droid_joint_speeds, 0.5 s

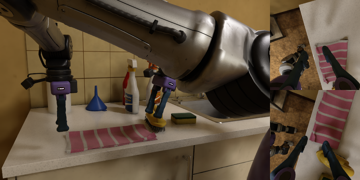R joints 100 -12 -97 65 -72 67 -18, 458 201 99, -1 34 -94, 100 5 0, 45. L joints -27 116 15 97 112 -74 106, 441 500 97, 1 0 -100, 100 5 1, 45. Torso joints 231. Camera -151 501 287, 92 -35 -17, -35 -94 1

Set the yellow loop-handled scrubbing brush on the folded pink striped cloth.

[0.12, 0.04, 0.01, 0.07, 0.00, 0.03, 0.23, 0.45, 0.17, -0.01, -0.02, -0.02, 0.03, -0.16, -0.04, 0.55, 0.000]
